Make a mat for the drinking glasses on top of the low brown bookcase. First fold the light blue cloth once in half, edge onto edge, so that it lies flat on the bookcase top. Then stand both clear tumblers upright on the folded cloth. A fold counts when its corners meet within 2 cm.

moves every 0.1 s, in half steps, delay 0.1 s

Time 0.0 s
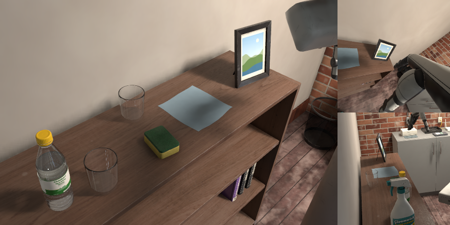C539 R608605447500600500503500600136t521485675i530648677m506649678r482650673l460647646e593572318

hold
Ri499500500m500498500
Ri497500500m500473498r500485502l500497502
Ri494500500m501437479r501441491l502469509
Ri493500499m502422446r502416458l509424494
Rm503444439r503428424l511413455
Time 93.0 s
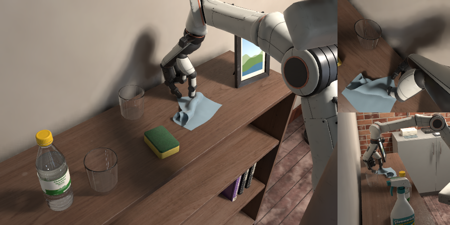C539 R521663485531593478424538553013t521542676i524591678m507562605r486557594l470556585e576582393

R503504497t501505499i499498499m501500499r500501499l500500499
R502498499t501511498i500493498m501500496r500500496l500500496
Rt501516496i501488497m501500495l501500496
R503496497t501512497m501500495r500500496l501501496
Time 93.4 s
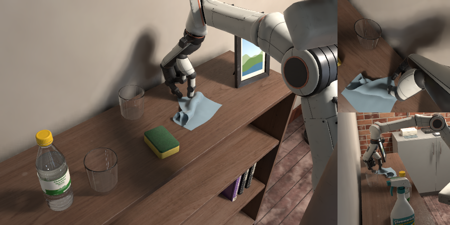C539 R521663485531593478424537553004t522549675i524586676m508561603r486557592l470556582e576582393

Rt501508498i500493498m501500495r500500496l501501496
Rt501504499i500496499m500500496r500500496
Rt500501500m500500496r500501496l500501497
Rt498484504i497513504m499500508r500500506l500499506
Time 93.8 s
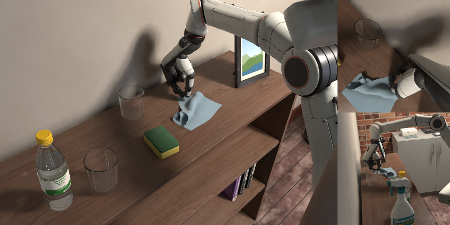C539 R521663485531593478424537553000t523558673i524577674m509562597r486557587l470557578e576582393

R503492497t498483504i497515504r499501506
R503486497502500499500t499486503
R502488499r500500502
R500494497i500501500
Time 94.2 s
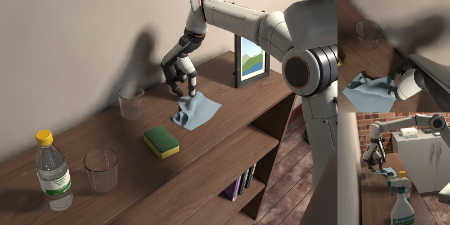C539 R521661485531593479424538553013t521542676i522591678m509562605r486557593l470556584e576582393

Rr500500501
Ri501501500m499500500l500500501
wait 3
R502498499
R502500499m499500500
R502502499500500503500
R502502499m499500500
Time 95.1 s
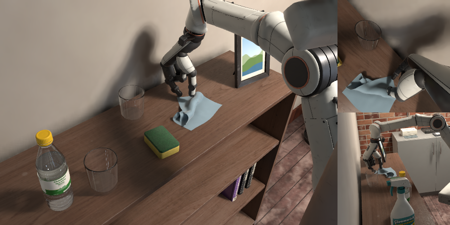C539 R521661485531593479424538553014t521541677i523591678m508562605r486557594l469556585e576582393

R502502499500500500500i501500500m499500500
R502502499m498500500
R502502499m499500500
R503502497i500501500
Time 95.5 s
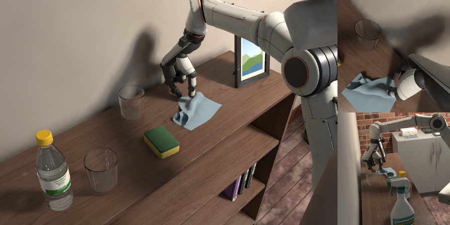C539 R521663485531593479424537553014t521541677i524591678m506562606r486557594l469556585e576582393

R503504497m501500500
Ri499502500
R503498497t500502500i497502500m502500500
Rt500506499i498498500m501500497r500500498l501500498
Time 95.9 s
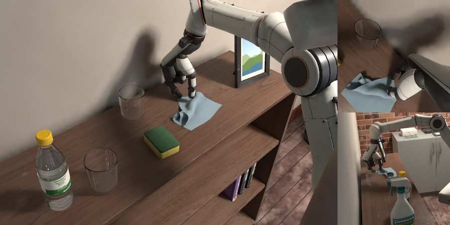C539 R521663485531593479424537553013t521541677i524590677m507562606r486557594l469556585e576582393

Rt500509498i499494499m501499495r500500496l501501496
R502498499t501508498r500500496
Rt501506499i500494499m501500495r500500496l501501496
Rm501500495r500500496l501501497
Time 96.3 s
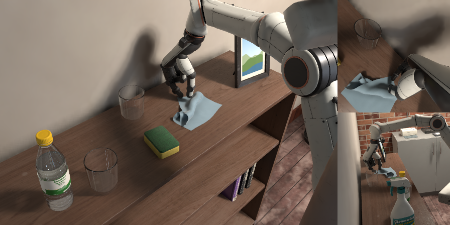C539 R521663485531593479424537553002t522550675i523585677m508561601r486557590l470557581e576582393

Rt499490502i498507502m500500503r500500503l500498504
R502494496t499490502i498508502m500500507r500501505l501498504
R500486497
R500482497r500500502l500500502
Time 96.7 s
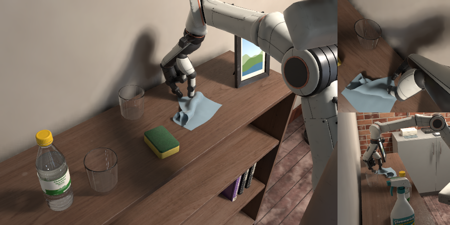C539 R521662485531593479424537553012t521543676i521591678m509561604r486558593l470555583e576582393

R503486497501500502500
R505492496504500505500
R507498496506500510500
R509500495508500515500
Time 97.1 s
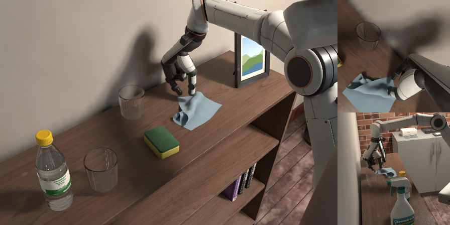C539 R521660485528594481423534553013t521542677i521591678m509562605r486557594l469555585e577581392

R510500494511500519500
R512500492516500521500
R513502491515500524500
R512502492515500524500
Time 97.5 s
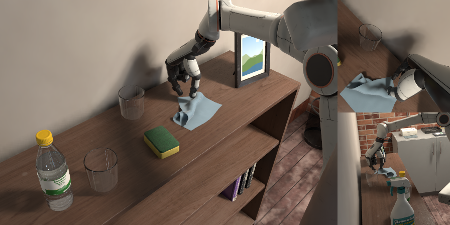C539 R522661484515598490419518555013t521542677i521591678m509562605r486557594l469555585e583576384

R509502492513500521500
R509502492510502515500
R507502496507502508500
R503498497503500503500
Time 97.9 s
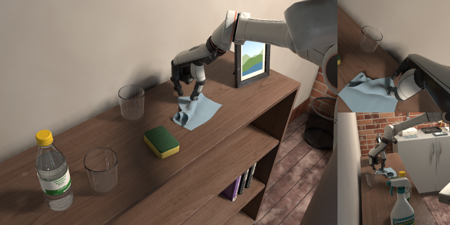C539 R523662483502600499418502557013t521542677i521591678m509562605r486557594l469555585e588571376

R502498499
hold
hold
R503502497
R506506498500500503500
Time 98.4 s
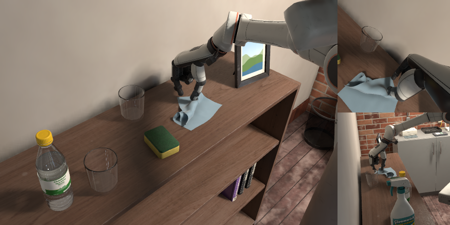C539 R523663483501600499418502557013t521542677i521591678m509562605r486557594l469555585e588571376

R506506498
R503504497
R500504497
R502504499
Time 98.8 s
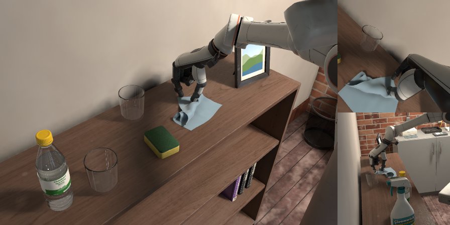C539 R523664483500600499418501557013t521542677i521591678m509562605r486557594l469555585e588571376

R503502497
R503502497
R503504497
hold
